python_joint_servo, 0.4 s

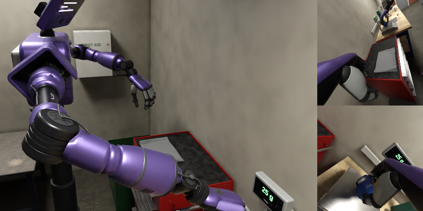R joints 36 89 -66 96 39 -18 45, 675 -865 199, 17 -17 -97, 98 0 17, 69, tips 27 35 217, 37 129 220, 7 130 220, -22 123 213, -48 126 191. L joints 59 71 -73 121 81 -42 -9, 620 332 295, 4 -7 -100, -57 82 -9, 70, tips 26 -34 218, 37 -130 219, 7 -130 219, -22 -131 213, -48 -134 191. Torso joints 794. Camera 160 -1558 1049, 28 89 -36, 95 -30 1
right.servo_j([0.620, 1.555, -1.148, 1.667, 0.678, -0.322, 0.779])
right.gripper.move(0.069)
right.move_thumb(0.027, 0.035, 0.217)
right.move_index(0.037, 0.129, 0.220)
right.move_middle(0.007, 0.130, 0.220)
right.move_ring(-0.022, 0.123, 0.213)
right.move_little(-0.048, 0.126, 0.191)
left.servo_j([1.028, 1.239, -1.267, 2.105, 1.422, -0.741, -0.164])
left.gripper.move(0.070)
left.move_thumb(0.026, -0.034, 0.218)
left.move_index(0.037, -0.130, 0.219)
left.move_middle(0.007, -0.130, 0.219)
left.move_ring(-0.022, -0.131, 0.213)
left.move_little(-0.048, -0.134, 0.191)
torso.move(0.794)

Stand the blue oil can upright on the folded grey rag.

right.servo_j([0.632, 1.575, -1.107, 1.846, 0.572, -0.481, 0.913])
right.gripper.move(0.054)
right.move_thumb(0.029, 0.066, 0.210)
right.move_index(0.036, 0.110, 0.216)
right.move_middle(0.007, 0.120, 0.217)
left.servo_j([1.027, 1.241, -1.267, 2.107, 1.422, -0.738, -0.165])
left.move_index(0.037, -0.130, 0.220)
